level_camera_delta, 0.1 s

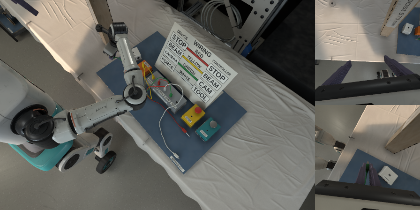R -249 804 596, -34 92 19, 49 0 87, 13. L -634 612 739, 16 96 24, 83 0 -56, 128. Base. Camera 976, 0 93 36, 100 0 0

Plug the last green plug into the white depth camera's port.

R513484516495488488487 L500500500500500500500 B500500500
